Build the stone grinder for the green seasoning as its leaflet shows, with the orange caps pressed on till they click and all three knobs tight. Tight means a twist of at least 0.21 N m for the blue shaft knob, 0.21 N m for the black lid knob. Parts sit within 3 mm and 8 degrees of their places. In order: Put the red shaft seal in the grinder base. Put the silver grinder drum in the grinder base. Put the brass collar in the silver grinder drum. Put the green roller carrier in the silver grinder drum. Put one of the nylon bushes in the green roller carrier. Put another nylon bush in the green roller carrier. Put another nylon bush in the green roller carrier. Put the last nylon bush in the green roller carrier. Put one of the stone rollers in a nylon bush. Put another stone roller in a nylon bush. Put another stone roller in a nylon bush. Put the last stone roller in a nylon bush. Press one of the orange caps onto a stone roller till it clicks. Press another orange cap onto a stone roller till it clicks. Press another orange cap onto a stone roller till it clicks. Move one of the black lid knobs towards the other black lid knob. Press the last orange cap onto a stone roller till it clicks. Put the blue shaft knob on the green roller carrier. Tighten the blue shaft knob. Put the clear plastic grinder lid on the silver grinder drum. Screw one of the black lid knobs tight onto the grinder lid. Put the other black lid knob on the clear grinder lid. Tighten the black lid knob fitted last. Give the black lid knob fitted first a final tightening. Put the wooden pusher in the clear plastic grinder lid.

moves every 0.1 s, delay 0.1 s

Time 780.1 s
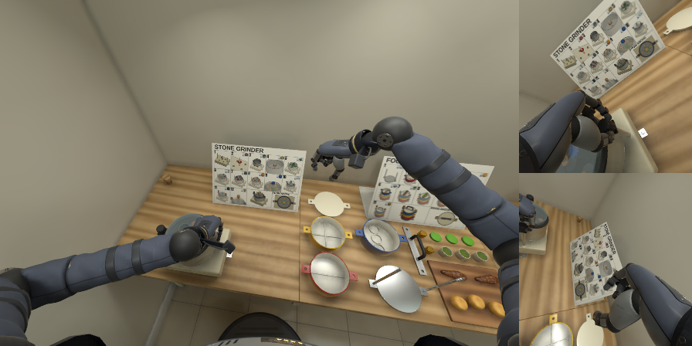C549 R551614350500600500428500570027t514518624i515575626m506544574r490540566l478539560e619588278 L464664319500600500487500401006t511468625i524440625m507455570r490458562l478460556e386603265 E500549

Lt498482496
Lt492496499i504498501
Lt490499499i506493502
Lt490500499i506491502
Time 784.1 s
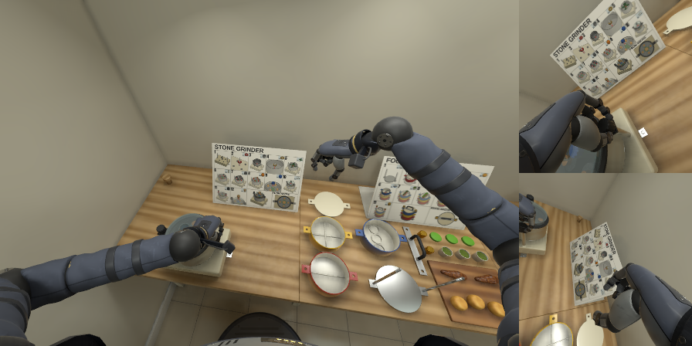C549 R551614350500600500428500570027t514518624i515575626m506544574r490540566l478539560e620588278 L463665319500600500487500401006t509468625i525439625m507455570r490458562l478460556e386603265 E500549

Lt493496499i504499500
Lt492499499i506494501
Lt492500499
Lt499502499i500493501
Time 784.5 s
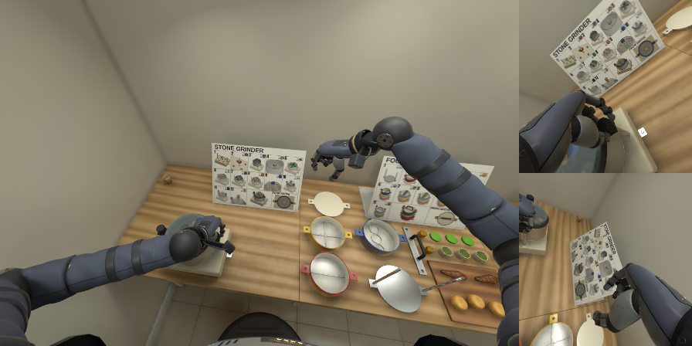C549 R551614350500600500428500570027t514518624i515575626m506544574r490540566l478539560e619588278 L463665319500600500487500401006t501468625i530439625m507455570r490458562l478460556e386603265 E500549

Lt508505499i492492500
Lt515506499i486493500
Lt516504500i486495500
Lt510498500i492502500
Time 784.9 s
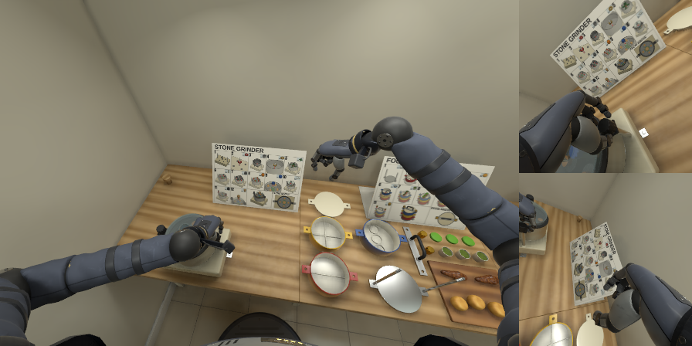C549 R551615350500600500428500570027t514518624i515575626m506544574r490540566l478539560e620588278 L463665319500600501487500401015t511473624i520430625m507455570r490458562l478460556e386603264 E500549

Lt504491499i498509499
Lt501485497i502515497
Lt497486497i502515497
hold
Lt496487496i502514496
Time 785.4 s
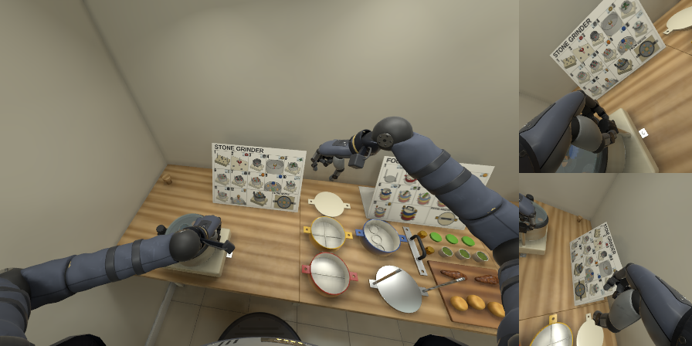C549 R551615350500600500428500570027t514518624i515575626m506544574r490540566l478539560e620588278 L463665319500600500487500401010t517469624i516434625m507455570r490458562l478460556e386603264 E500549

Lt496486496i504514496
Lt495485496i505514495
Lt495484496i505515495
Lt496483497i504515496
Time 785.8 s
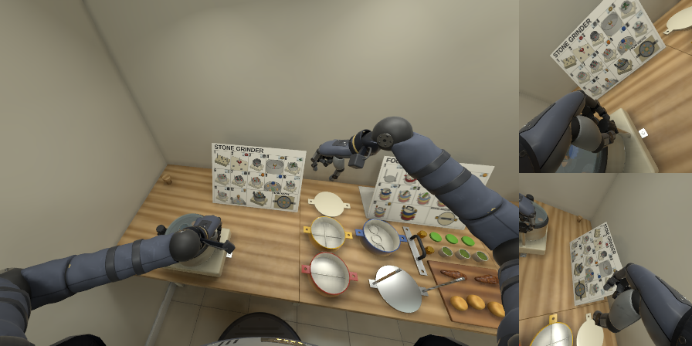C549 R551615350500600500428500570027t514518624i515575626m506544574r490540566l478539560e619588278 L463665319500600501487500401009t514470625i519435625m507455570r490458562l478460556e386603264 E500549

Lt497482496
Lt499481496i501515496
L499501502t493495499i504501500
Lt492498499i505497501
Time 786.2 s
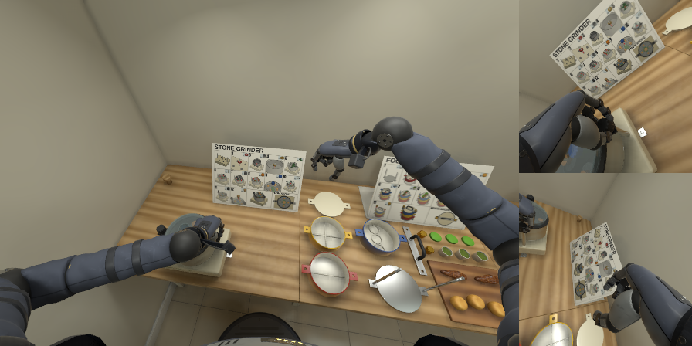C549 R551614350500600500428500570027t514518624i515575626m506544574r490540566l478539560e619588278 L463665319500600500487500401003t507467625i526442624m507455570r490458562l478460556e386603265 E500549

Lt491499499i505494501
Lt497500499i502494500
Lt505504499i495493500
Lt513506500i488492500
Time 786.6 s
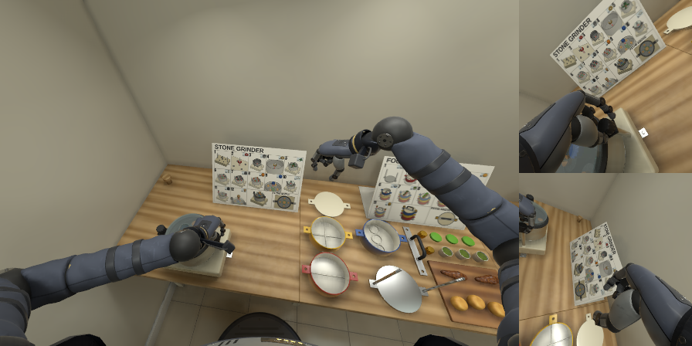C549 R551615350500600500428500570027t514518624i515575626m506544574r490540566l478539560e620588278 L463665319500600500487500401006t499468625i531437625m507455570r490458562l478460556e386603264 E500549

Lt517505500i485494500
Lt513501500i490499500
Lt506494498i496507499
Lt502487497i501513498
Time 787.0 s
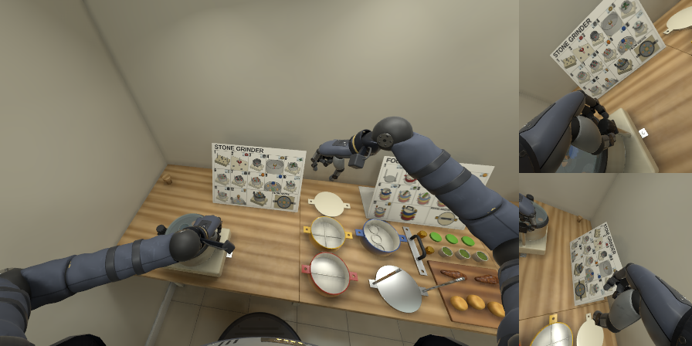C549 R551615350500600500428500570027t514518624i515575626m506544574r490540566l478539560e619588278 L463665319500600501487501401016t516473624i516430625m507455570r490458562l478460556e386603265 E500549

Lt501485497i502515497
Lt497487497
Lt496487497
Lt496486496i504514496
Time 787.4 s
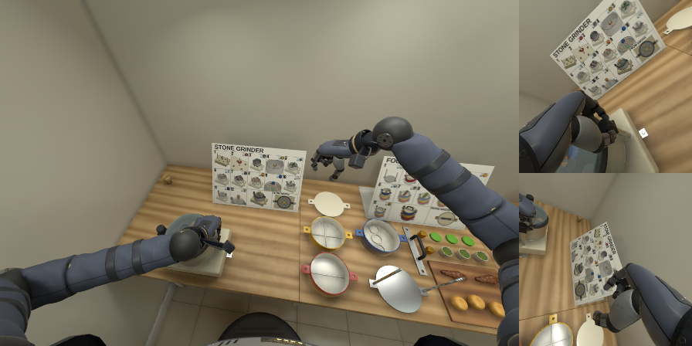C549 R551615350500600500428500570027t514518624i515575626m506544574r490540566l478539560e620588278 L463665319500600501487501401010t516469624i515434625m507455570r490458562l478460556e386603264 E500549

Lt496486496
Lt495485496i505515495
Lt495484497i504515496
Lt496483497i503514496
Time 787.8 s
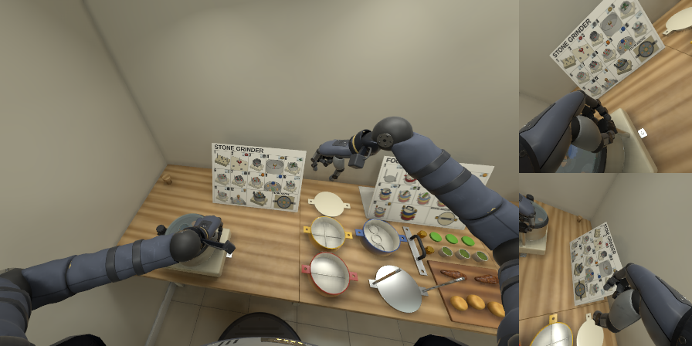C549 R551615350500600500428500570027t514518624i515575626m506544574r490540566l478539560e619588278 L464665319500600500487500401007t513468624i521438625m507455570r490458562l478460556e386603265 E500549

Lt496483497i501513497
Lt497484496
Lt490498499i505494502
Lt487501499i507490502
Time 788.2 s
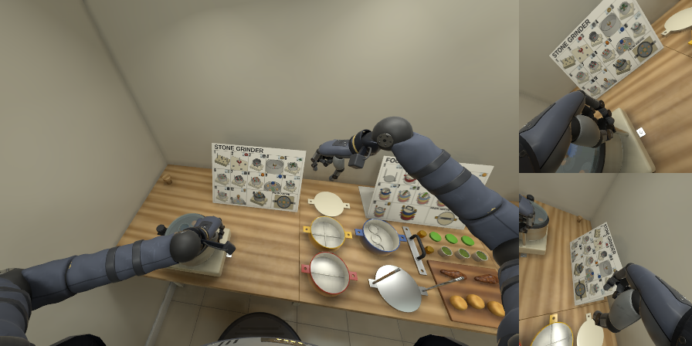C549 R551614350500600500428500570027t514518624i515575626m506544574r490540566l478539560e619588279 L464665318500600500487500401000t510465626i525447623m507455570r490458562l478460556e386603265 E500549

Lt488502499i506490502
Lt499503498i499492500
Lt510505499i491492500
Lt516506499i485493500
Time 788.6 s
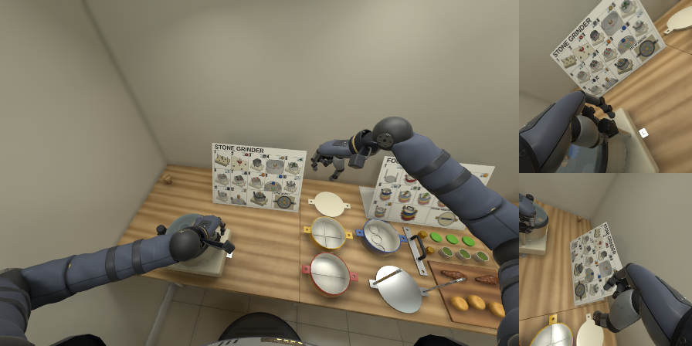C549 R551615350500600500428500570027t514518624i515575626m506544574r490540566l478539560e620588277 L463665319500600500487500401009t501469624i529435625m507455570r490458562l478460556e386603264 E500549

Lt515502500i487497500
Lt508497499i493503499
Lt503489498i499511498
Lt501485497i502515497
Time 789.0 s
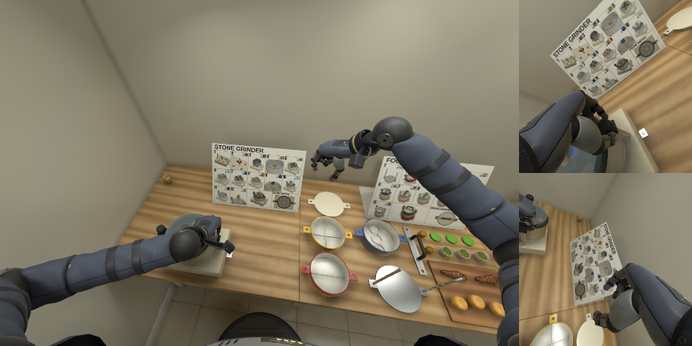C549 R551615350500600500428500570027t514518624i515575626m506544574r490540566l478539560e619588278 L463665319500600501487501401011t517471624i515433625m507455570r490458562l478460556e386603264 E500549

Lt498487497i503514497
Lt497487497
hold
Lt496486496i503514496
Lt495485496i504514496
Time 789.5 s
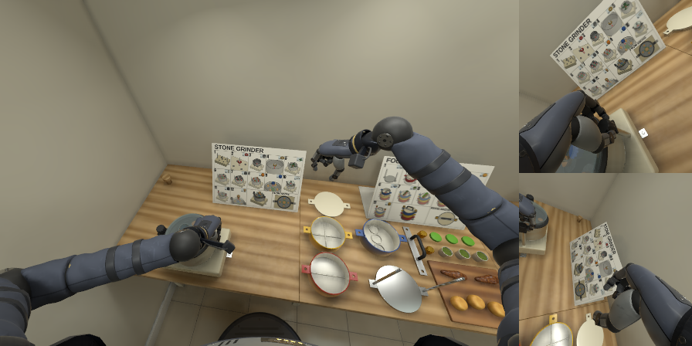C549 R551615350500600500428500570027t514518624i515575626m506544574r490540566l478539560e619588278 L463665319500600501487501401010t516469624i516434625m507455570r490458562l478460556e386603265 E500549

Lt495484496i505515496
Lt495483497i504515496
Lt497482497i503515496
Lt499481497i501514496
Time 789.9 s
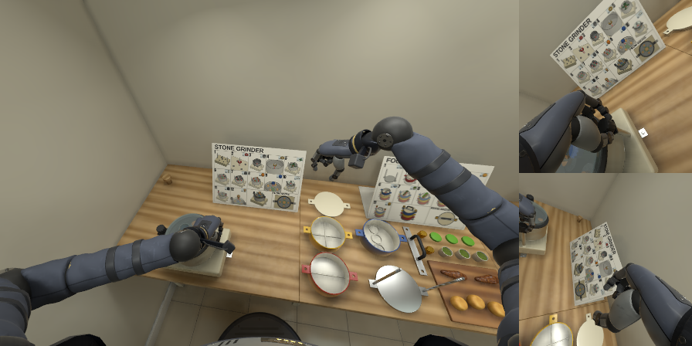C549 R551615350500600500428500570027t514518624i515575626m506544574r490540566l478539560e620588278 L463665319500600500487500401008t510469625i523437625m507455570r490458562l478460556e386603265 E500549

Lt494495499i504500500
Lt492498499i505495501
Lt492500498i505493501
L499501503t498501499i501493501
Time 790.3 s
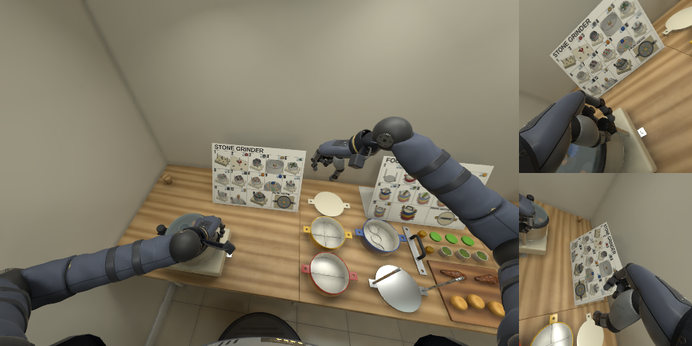C549 R551614350500600500428500570027t514518624i515575626m506544574r490540566l478539560e619588278 L463665319500600500487500401004t503468625i529441624m507455570r490458562l478460556e386603265 E500549

Lt507505499i494492500
Lt514506500i487493500
Lt516505500i485495500
Lt511499500i490501500
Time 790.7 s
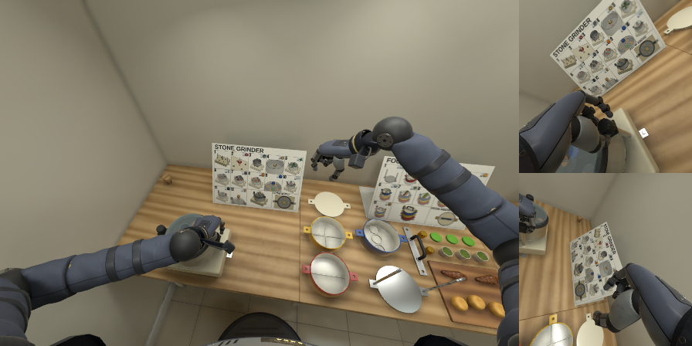C549 R551615350500600500428500570027t514518624i515575626m506544574r490540566l478539560e620588278 L463665319500600500487500401014t506472624i524431625m507455570r490458562l478460556e386603264 E500549

Lt505492498i497508499
Lt501486497i501514498
Lt501485497i502515497
Lt497487497
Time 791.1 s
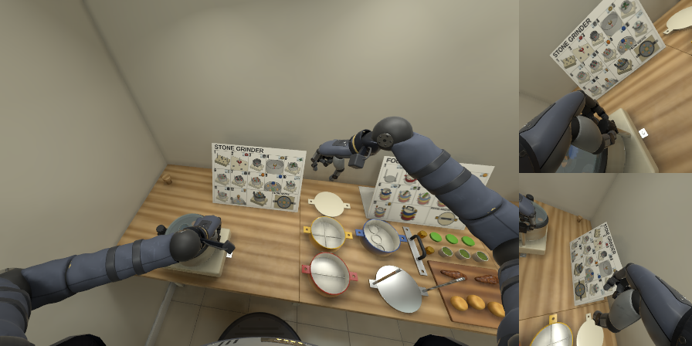C549 R551615350500600500428500570027t514518624i515575626m506544574r490540566l478539560e620588278 L463665319500600500487500401011t517470624i515434625m507455570r490458562l478460556e386603264 E500549

Li503513496
Lt496486496i504514496
Lt496485496i505514496
Lt495484497i505514496
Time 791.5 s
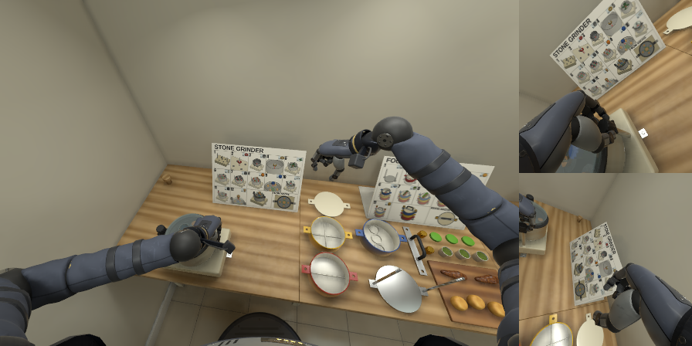C549 R551615350500600500428500570027t514518624i515575626m506544574r490540566l478539560e619588278 L463665319500600501487500401009t515470624i517435625m507455570r490458562l478460556e386603264 E500549

Lt495483497i504515496
Lt497482497i503515496
Lt498482496i501514496
Li499511496
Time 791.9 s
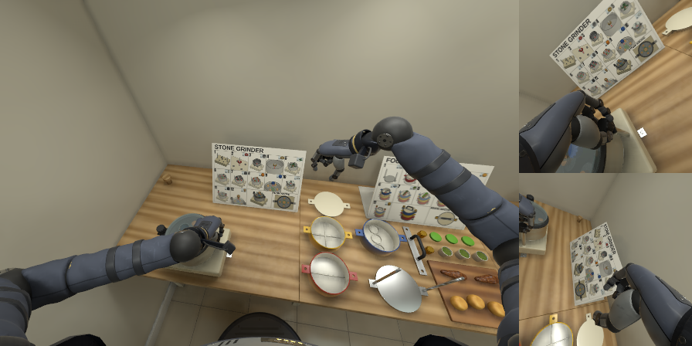C549 R551614350500600500428500570027t514518624i515575626m506544574r490540566l478539560e619588278 L464665319500600500487500401003t509467626i525442624m507455570r490458562l478460556e386603265 E500549

Lt492498498i505495501
Lt490501499i507490502
Lt492502499i505490502
Lt501503499i497491501
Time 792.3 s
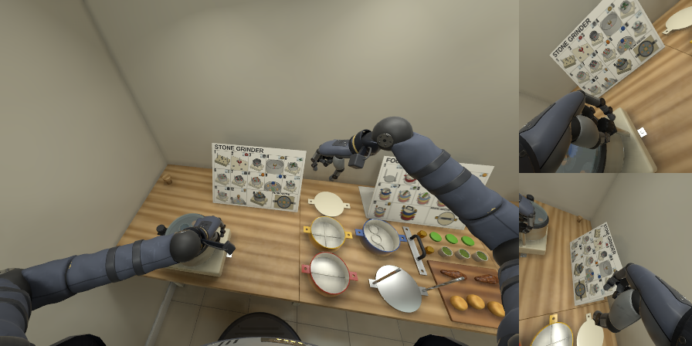C549 R551614350500600500428500570027t514518624i515575626m506544574r490540566l478539560e620588278 L463665319500600500487500401006t501468625i531439625m507455570r490458562l478460556e386603265 E500549

Lt511505499i489492500
Lt516505500i485494500
Lt514501500i489498500
Lt508495499i495505499
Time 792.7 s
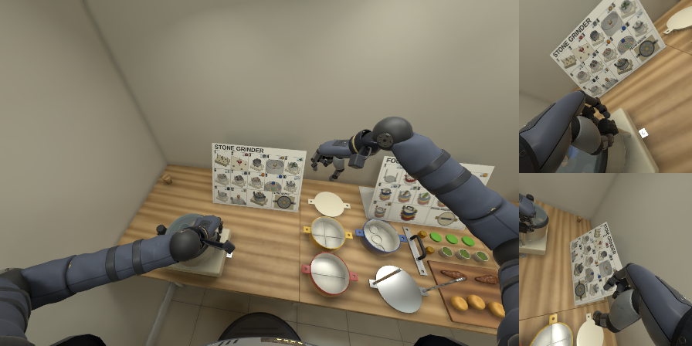C549 R551615350500600500428500570027t514518624i515575626m506544574r490540566l478539560e620588278 L463665319500600501487501401016t513474624i518430625m507455570r490458562l478460556e386603265 E500549

Lt502488497i499512498
Lt500485497i501515497
Lt497486497i502514497
hold
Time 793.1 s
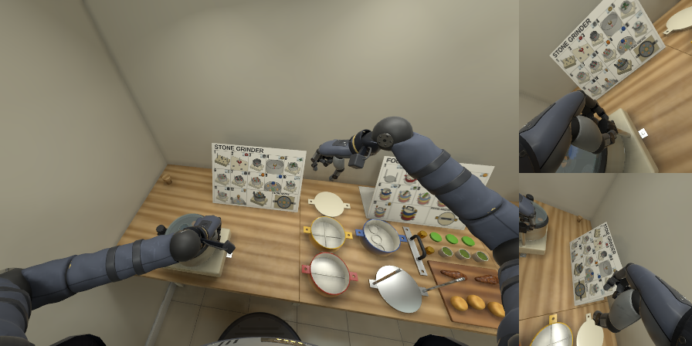C549 R551615350500600500428500570027t514518624i515575626m506544574r490540566l478539560e619588278 L463665319500600501487501401009t517469624i515434625m507455570r490458562l478460556e386603264 E500549

Lt496487496i503513496
Lt495486496i504514496
Lt495485496i505514496
Lt494484496i505514496
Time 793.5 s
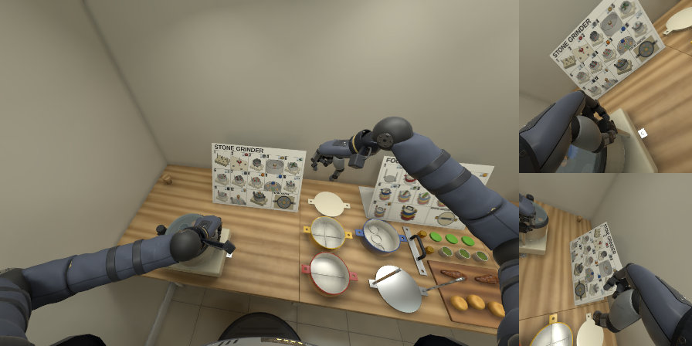C549 R551615350500600500428500570027t514518624i515575626m506544574r490540566l478539560e619588278 L463665319500600500487500401008t515469624i518436625m507455570r490458562l478460556e386603265 E500549

Lt495483497i504514496
Lt496483497i502514497
Lt497483497i500510497
Lt489497499i504496502
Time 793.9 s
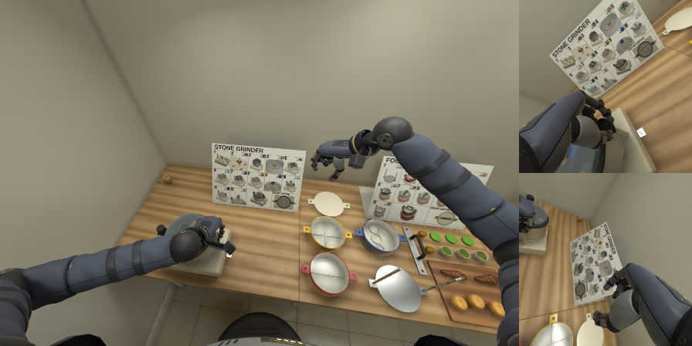C549 R551614350500600500428500570027t514518624i515575626m506544574r490540566l478539560e619588278 L464665318500600500487500401000t511466625i525446623m507455570r490458562l478460556e386603265 E500549

Lt488501498i507490502
Lt488501498i506490502
Lt497502498i500492500
L500500501t508505499i492492500
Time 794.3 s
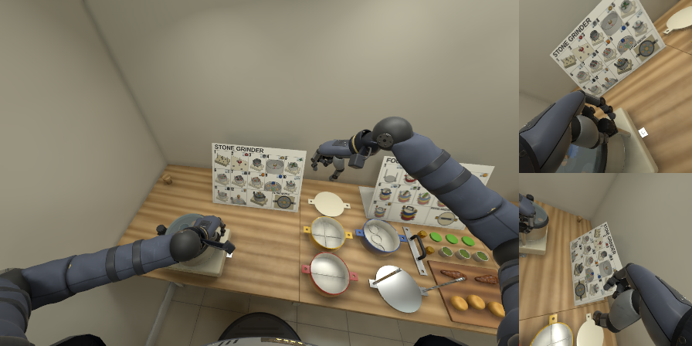C549 R551615350500600500428500570027t514518624i515575626m506544574r490540566l478539560e620588278 L463665319500600500487500401006t499468624i531438625m507455570r490458562l478460556e386603264 E500549

Lt515506500i486492500
Lt516504500i486495500
Lt510498500i492502500
Lt504490499i498510499
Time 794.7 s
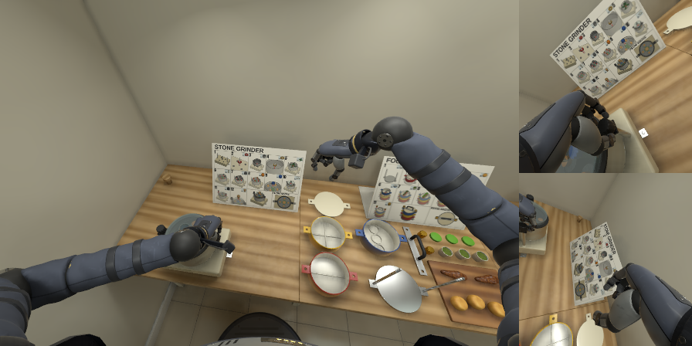C549 R551615350500600500428500570027t514518624i515575626m506544574r490540566l478539560e619588278 L463665319500600501487501401016t515474624i516429625m507455570r490458562l478460556e386603265 E500549

Lt501485497i502515497
Lt498486497i503514497
hold
Lt497487496i503514496
Lt496486496i503514496
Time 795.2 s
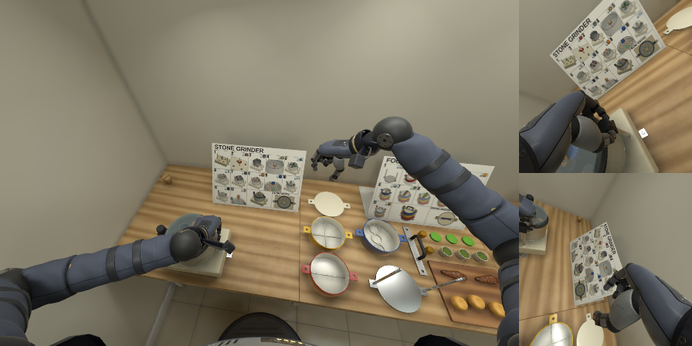C549 R551615350500600500428500570027t514518624i515575626m506544574r490540566l478539560e620588278 L463665319500600501487501401010t516470624i516434625m507455570r490458562l478460556e386603265 E500549

Lt495485496i504514496
Lt495484496i504514496
Lt495483497i503514496
Li502513496
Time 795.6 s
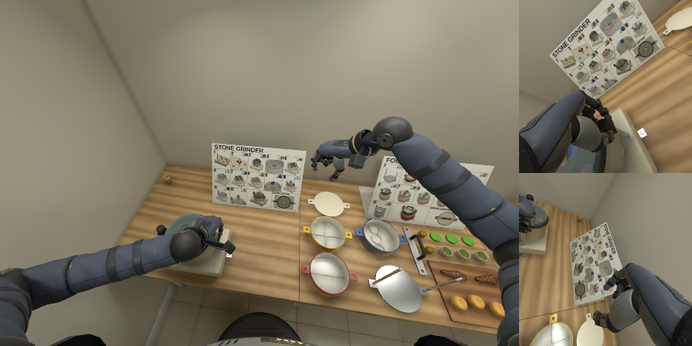C549 R551615350500600500428500570027t514518624i515575626m506544574r490540566l478539560e619588278 L464665319500600500487500401004t512467625i523441624m507455570r490458562l478460556e386603265 E500549

Lt497484497i501510497
Lt490497499i505497502
Lt488499498i506492502
Lt487501498i507490502
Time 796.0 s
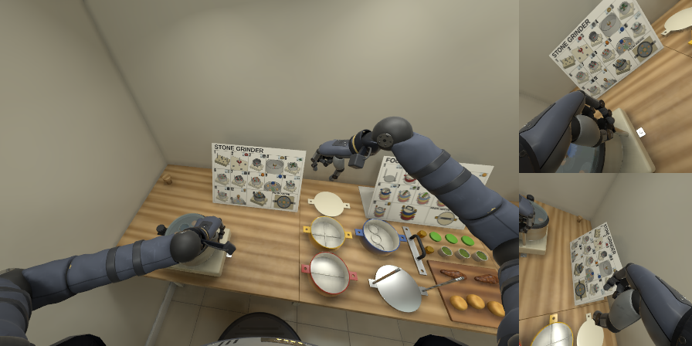C549 R551614350500600500428500570027t514518624i515575626m506544574r490540566l478539560e619588278 L464665318500600500487500401002t509467626i527444624m507455570r490458562l478460556e386603265 E500549

Lt494501498i502493500
Lt504503499i495493500
Lt513506500i488493500
Lt517505500i485494500
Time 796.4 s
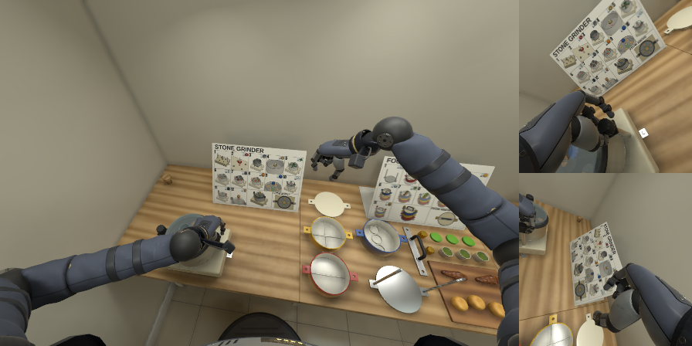C549 R551615350500600500428500570027t514518624i515575626m506544574r490540566l478539560e620588278 L463665319500600500487500401011t502471624i527434625m507455570r490458562l478460556e386603264 E500549

Lt513500500i490499500
Lt506493499i496506499
Lt502487498i501513498
Lt501485497i502515497
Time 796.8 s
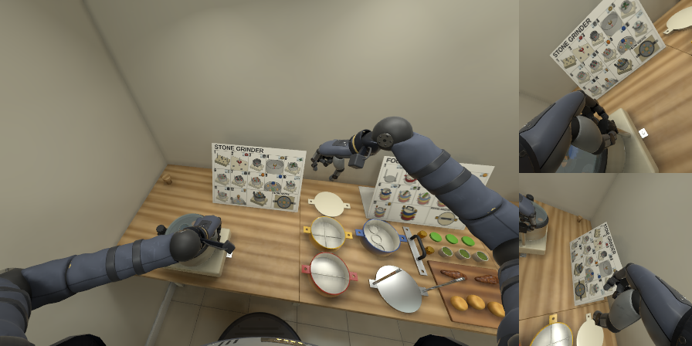C549 R551615350500600500428500570027t514518624i515575626m506544574r490540566l478539560e620588278 L463665319500600501487500401011t517471624i515433625m507455570r490458562l478460556e386603264 E500549

Lt497487497
Lt496487496
Lt496487496i503514496
L499501500t495486496i504514496
Lt495485496i505515496
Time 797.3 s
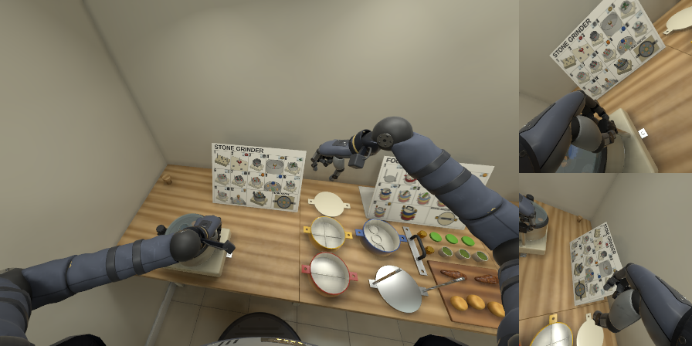C549 R551615350500600500428500570027t514518624i515575626m506544574r490540566l478539560e619588278 L463665319500600501487501401009t516469624i516434625m507455570r490458562l478460556e386603265 E500549

Lt495484497i504514496
Lt495483497i503513496
Li501512497
Lt497484497i500509498
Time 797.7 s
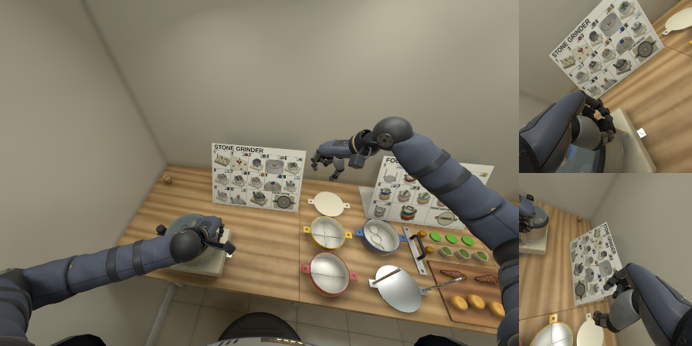C549 R551614350500600500428500570027t514518624i515575626m506544574r490540566l478539560e619588278 L464665318500600500487500401002t512466625i524443624m507455570r490458562l478460556e386603265 E500549

Lt489498499i505495502
Lt487501498i508490502
Lt488502498i506489502
Lt498503498i499491500
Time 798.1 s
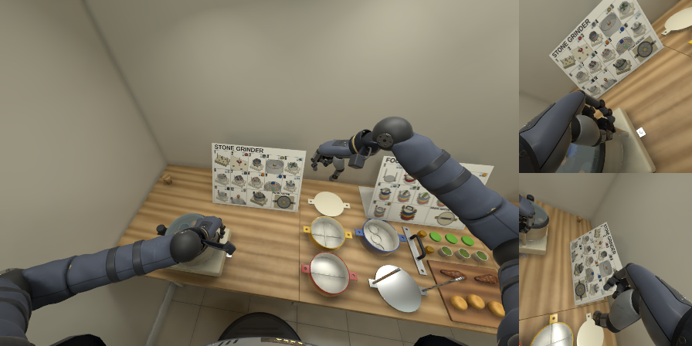C549 R551614350500600500428500570027t514518624i515575626m506544574r490540566l478539560e619588278 L463665319500600500487500401004t505468626i529442625m507455570r490458562l478460556e386603265 E500549

Lt509505499i490492500
Lt515505500i485493500
Lt515502500i488497500
Lt509497500i494503500
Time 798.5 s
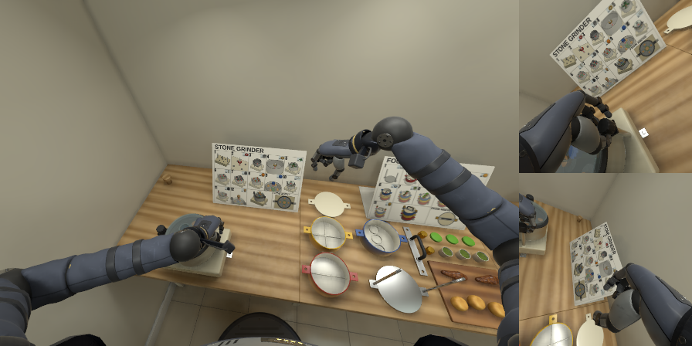C549 R551615350500600500428500570027t514518624i515575626m506544574r490540566l478539560e620588278 L463665319500600500487500401015t508473624i521431625m507455570r490458562l478460556e386603264 E500549

Lt504490498i499511498
Lt501485497i501515497
Lt497486497i502514497
hold
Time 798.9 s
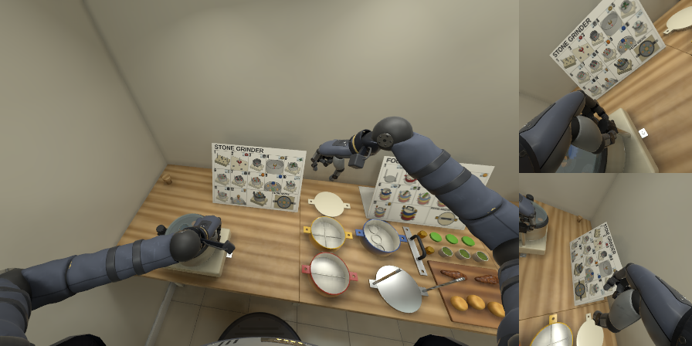C549 R551615350500600500428500570027t514518624i515575626m506544574r490540566l478539560e620588278 L463665319500600500487500401010t517469624i515434625m507455570r490458562l478460556e386603264 E500549

Lt496487496i503513496
Lt496486496i504514496
Lt495485496i505515496
Lt495484496i505515496
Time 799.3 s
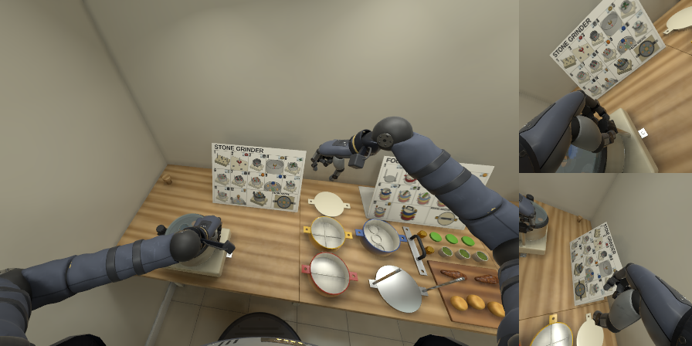C549 R551615350500600500428500570027t514518624i515575626m506544574r490540566l478539560e619588278 L463665319500600500487500401009t515469624i518435625m507455570r490458562l478460556e386603264 E500549

Lt495483497i503515496
Lt496483497i502513496
Lt497483497i500511497
Lt490497499i504496502
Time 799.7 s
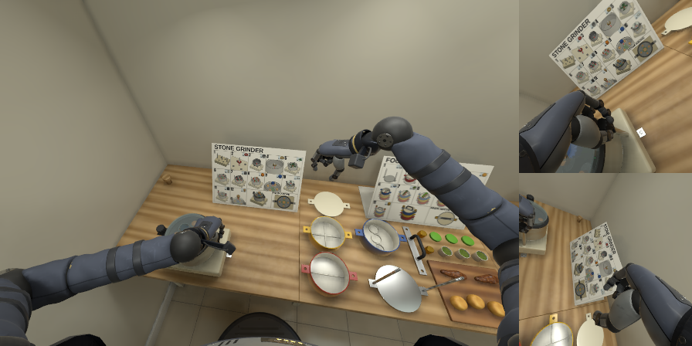C549 R551614350500600500428500570027t514518624i515575626m506544574r490540566l478539560e619588278 L464665318500600500487500401000t511466625i525446623m507455570r490458562l478460556e385603265 E500549

Lt488500498i506491502
Lt488501498i507490501
Lt496501498i502493500
Lt506504499i494492500
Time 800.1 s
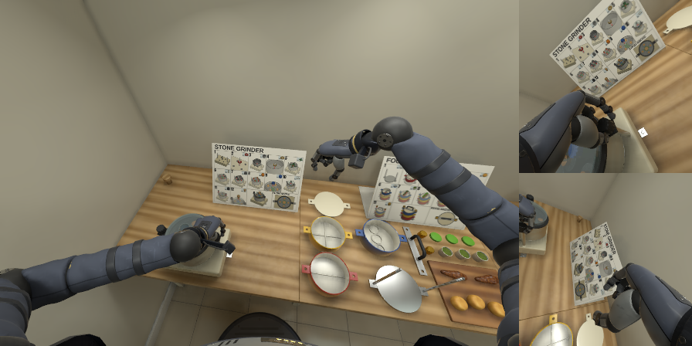C549 R551615350500600500428500570027t514518624i515575626m506544574r490540566l478539560e620588278 L463665319500600500487500401006t499468624i531438625m507455570r490458562l478460556e386603264 E500549

Lt514506500i486492501
Lt516505500i485495500
Lt512499500i491501500
Lt505492499i497508499
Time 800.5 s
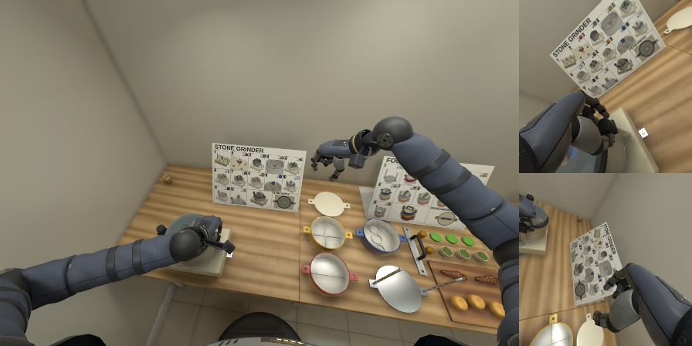C549 R551615350500600500428500570027t514518624i515575626m506544574r490540566l478539560e619588278 L463665319500600501487501401016t514474624i516430625m507455570r490458562l478460556e386603265 E500549

Lt502486497i501514497
Lt501485497i502515497
Lt497487497
Li503513497
Lt496486496i504514496
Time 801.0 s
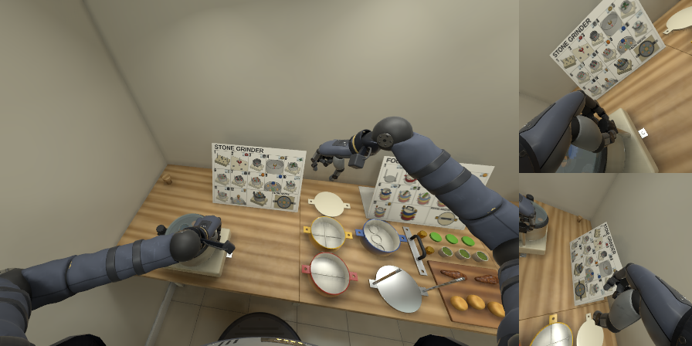C549 R551615350500600500428500570027t514518624i515575626m506544574r490540566l478539560e619588278 L463665319500600501487501401009t516469624i515434625m507455570r490458562l478460556e386603264 E500549

Lt496485496i505514496
Lt495484496i505515495
Lt495483497
Lt496482497i502515496
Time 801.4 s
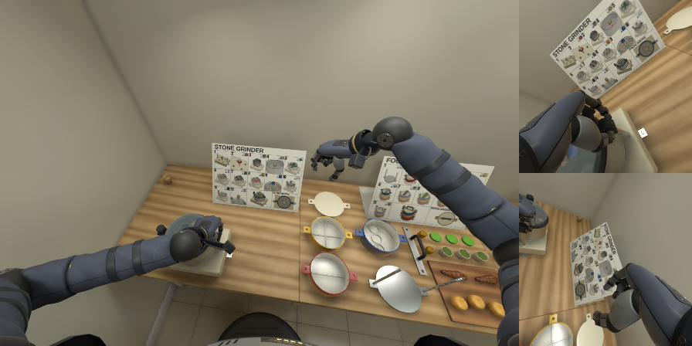C549 R551615350500600500428500570027t514518624i515575626m506544574r490540566l478539560e620588278 L464665319500600500487500401007t512468625i523438625m507455570r490458562l478460556e386603265 E500549

Lt497483497
Lt498483496i500511497
Lt490498499i505493502
Lt488501498i507490502
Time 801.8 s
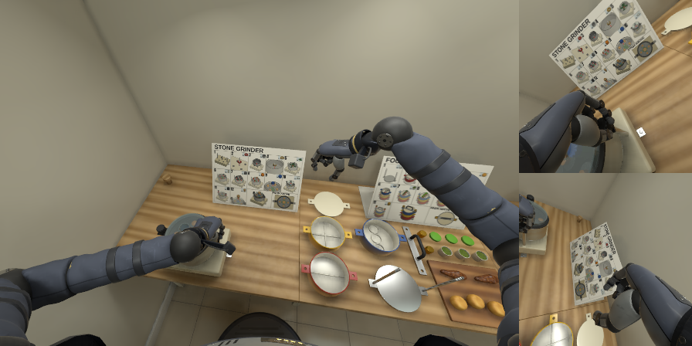C549 R551614350500600500428500570027t514518624i515575626m506544574r490540566l478539560e619588279 L464665318500600500487500401000t509466626i526447623m507455570r490458562l478460556e386603265 E500549

Lt491502498i505489502
Lt501503499i497491501
Lt511506499i489492500
Lt516505500i485494500
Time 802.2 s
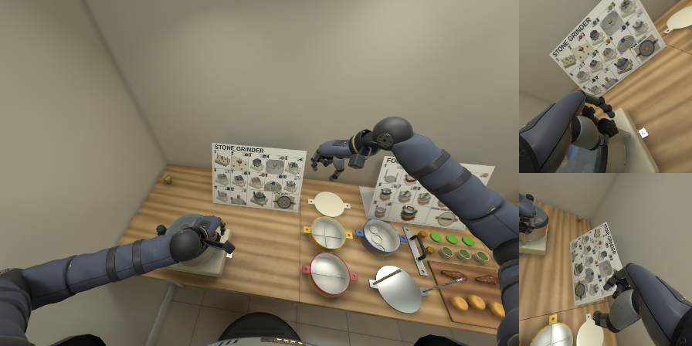C549 R551615350500600500428500570027t514518624i515575626m506544574r490540566l478539560e620588278 L463665319500600500487500401012t504471624i526432625m507455570r490458562l478460556e386603264 E500549

Lt514501500i489498500
Lt508495499i495505499
Lt503488498i500512498
Lt501485497i502515497
